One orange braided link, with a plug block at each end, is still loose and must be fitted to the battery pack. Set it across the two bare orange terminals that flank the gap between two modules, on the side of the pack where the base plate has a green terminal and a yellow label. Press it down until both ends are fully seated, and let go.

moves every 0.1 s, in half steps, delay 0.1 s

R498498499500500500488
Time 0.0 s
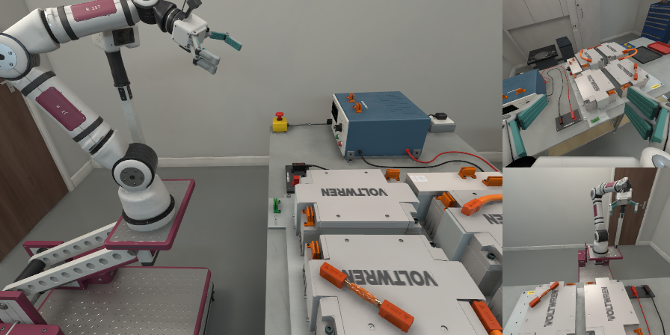C532 R485536442581550469457514411120e356525431

R503502484502500501500
R513510460503502503478
R522518429505502506500
R532526407508502507487
R534530393508504507500
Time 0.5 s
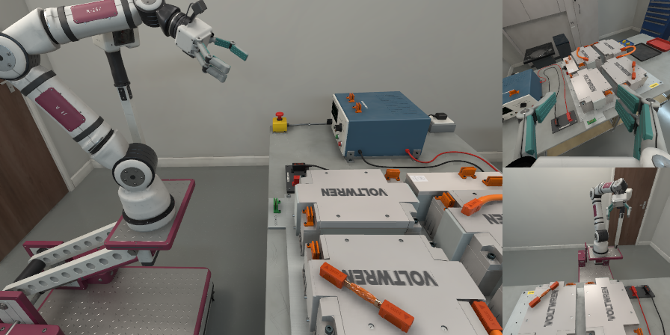C532 R489540431579554469456515412094e357524430

R535532391508504507487
R535532391508504507500
R535532389508504509487
R536532394508506509500
R536532394508506507487
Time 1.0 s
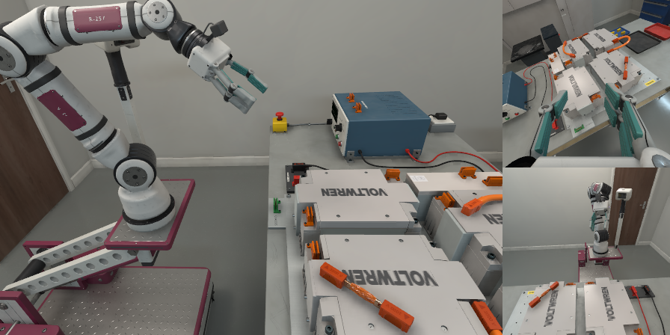C532 R500550402573563472451519415061e366521422

R536532394506504506500
R535534391506504508500
R536534394508506509500
R537534398508506507500e583482489
R532530412508504507500e583484497
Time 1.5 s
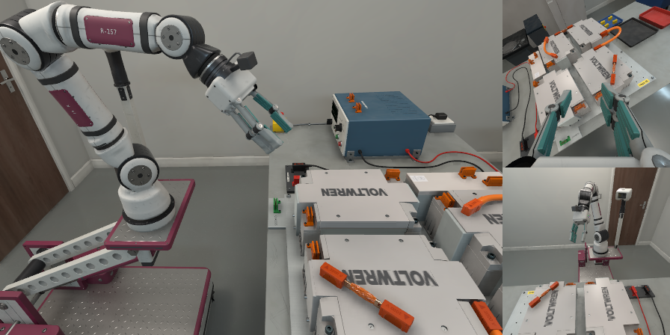C532 R510560373566571475446521418050e384516416

R523522434506502506500
R518516449505502506500
R517514453505502504500
R518516451507502504500e533512450
R518520449508502507500e522526419
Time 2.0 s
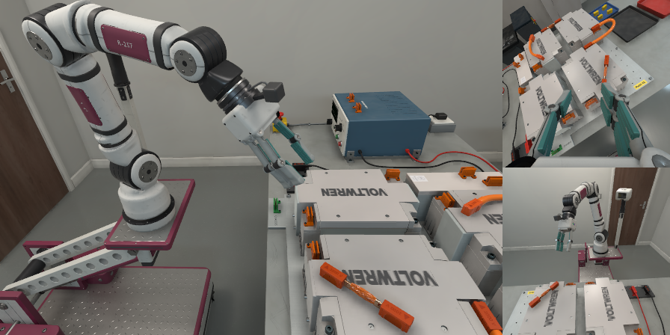C532 R517567356562576479444524421050e401514412

R521524448510502509500e520536404
R521524448510502509500e523544400
R525530441515500511500e535558389
R531542428524500516500e562576383
R537556424529500520500e589588392
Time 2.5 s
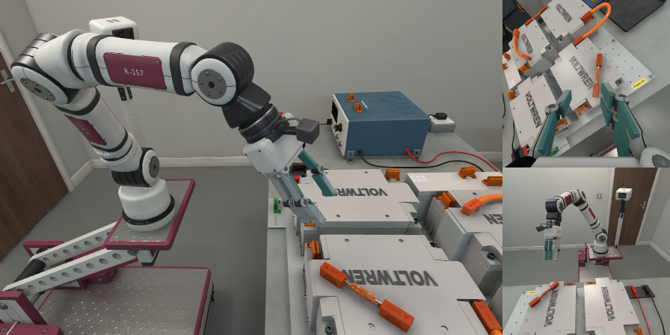C532 R524576340553584489440528425050e409525385

R539564429529498522500e608596411
R540570441527498521500
R534570465524500518500
R525558487519500514500
R515536499512500510500
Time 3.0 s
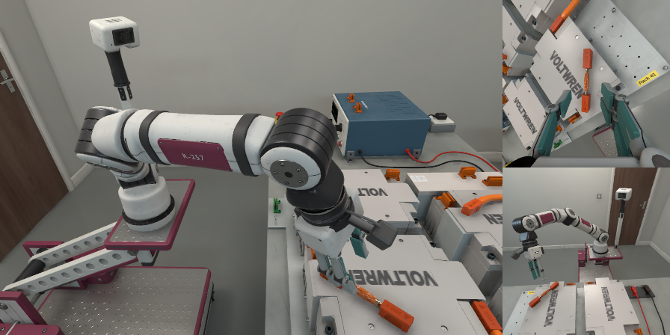C532 R534595325536593513435535432050e437551363

R507518504507500504500
R501504504
R499500502500500500500
hold
hold
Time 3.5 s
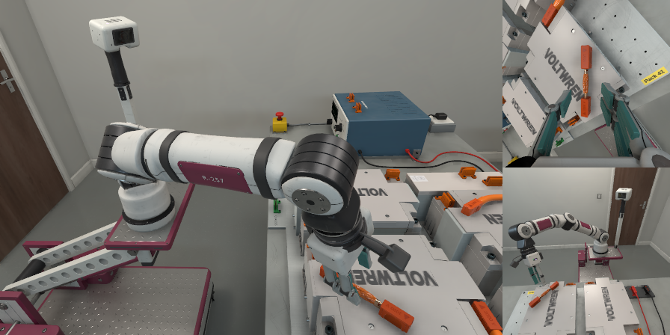C532 R536599325532593518434535434050e444557361

hold
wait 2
R497492503
R496490505
hold
hold
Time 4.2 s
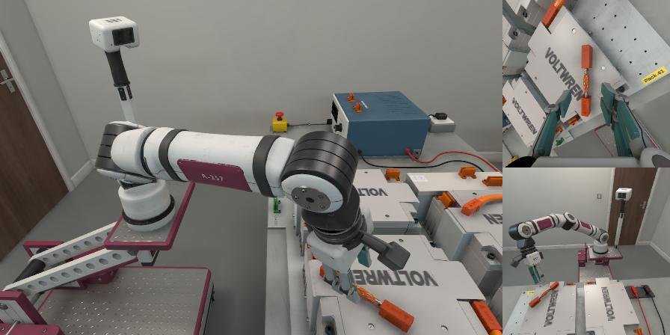C532 R536599325532593517434535434050e444557361

hold
R503512505
R510530509500500500486
R515544511
R515546511500500500480
R513540511
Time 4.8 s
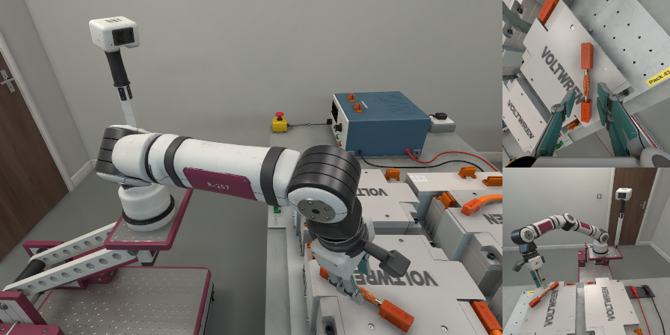C532 R538605326532593518434535434036e444559360

R510528509500500500493e504504501
R506518506
R503510503
hold
hold
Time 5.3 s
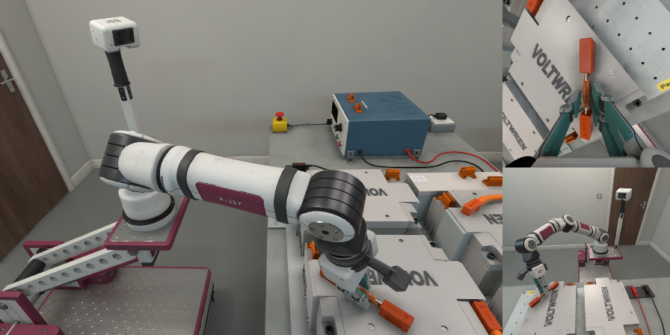C532 R541614328532593518434535434019e445561360

R497496503498500499481
hold
hold
hold
hold
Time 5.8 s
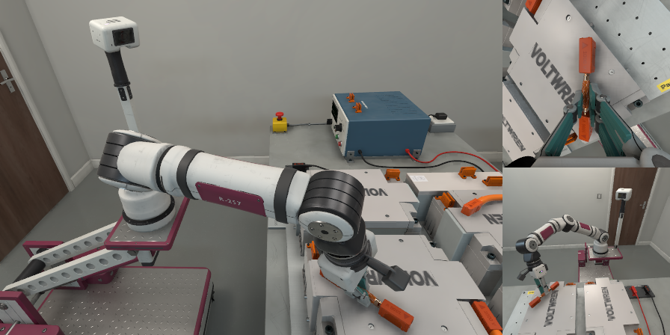C532 R541614328532593517434535433009e444560360

hold
R496482501
R494468500500502500500
R490454512500508500500
R488450530500516500500
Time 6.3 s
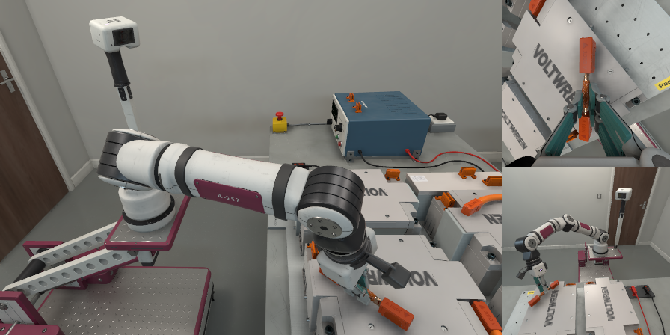C532 R540611328532593517434535434009e444560360

R487462561501530498500
R487482588501544498500e444412549
R485496600500550500500e453406569
R485504600500550500500e469414578
R484506602502550501500e481422586
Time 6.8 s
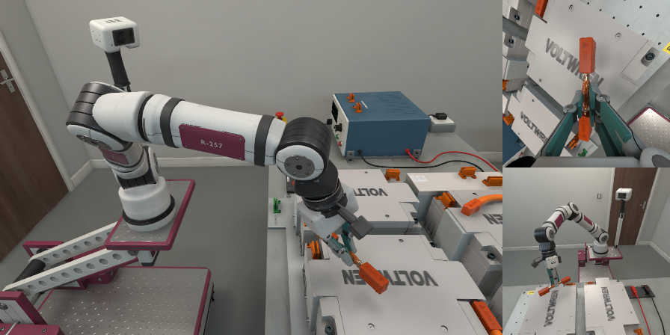C532 R537605345536593506416535458009e433540371

R483506600502550501500e494432592
R487506588500544500500e500446586
R489502574500538500500e502464566
R491500554502528501500e501480538
R495500536502518501500e501490523
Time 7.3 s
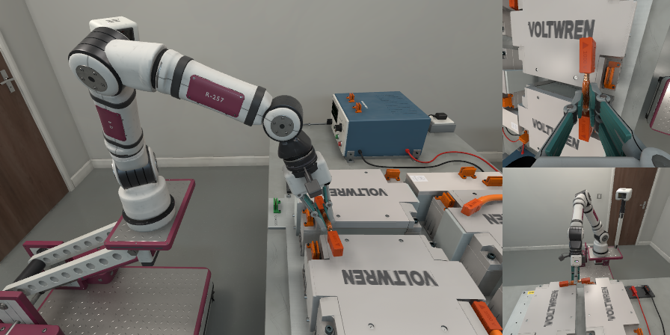C532 R534608370535593490406535497009e430524393

R495498522500510500500
R496496511500504500500
hold
hold
R497496501
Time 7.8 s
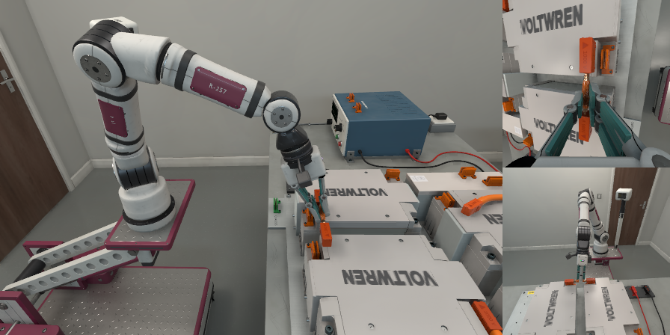C532 R533608375534593487407535506009e431522397

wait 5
R498496499
hold
R498496499
hold
hold
R482504503499500504500
R469510505500500506500
R473514504501500504500
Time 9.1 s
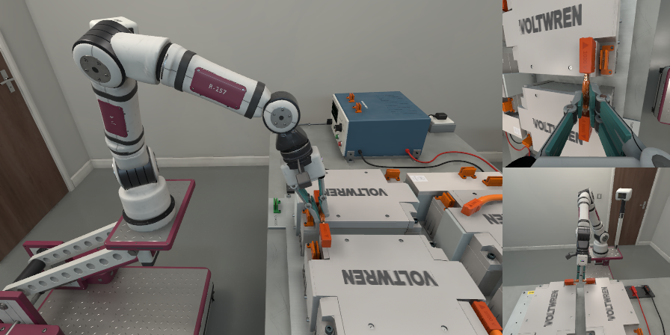C532 R532609375533594487406534506009e430522397

R485518501
R494516500
R496512501
R497510501
R497512501
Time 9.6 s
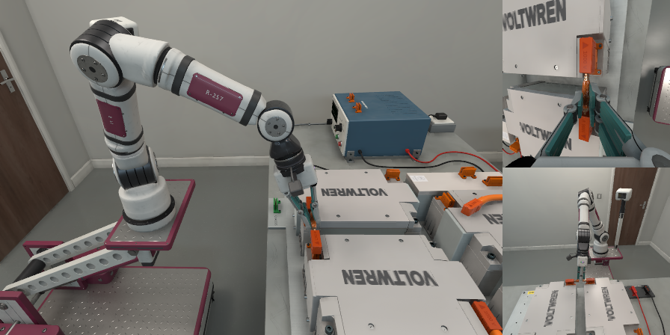C532 R528614375531594488405532506009e429522397

R497514501
R498518499
R498518499e507508485
R497520501e505510483
R498518499
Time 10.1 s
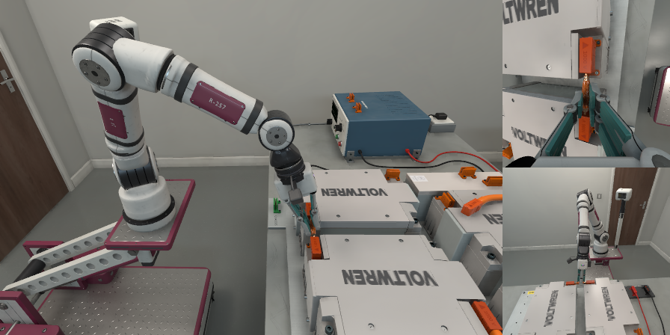C532 R528619376531594488405532506009e431523395

R496524501
hold
R496520499501500503500
R496504499
R496488499
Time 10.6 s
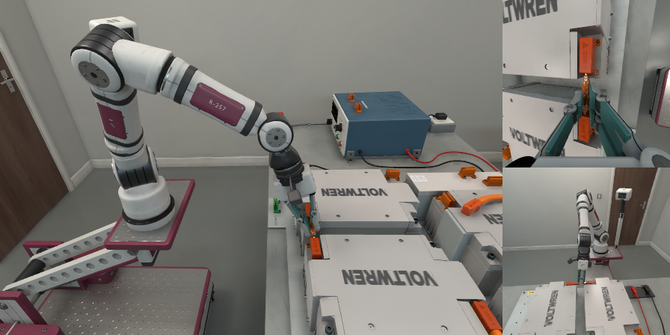C532 R528620376532594486406533505009e431524394

R496486499
R496484499
hold
hold
R496486499501500498519
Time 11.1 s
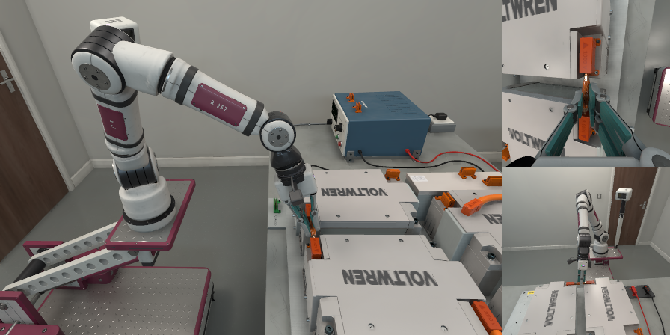C532 R528620376530595487405531505009e431524393

hold
hold
hold
R497486503
R490468505
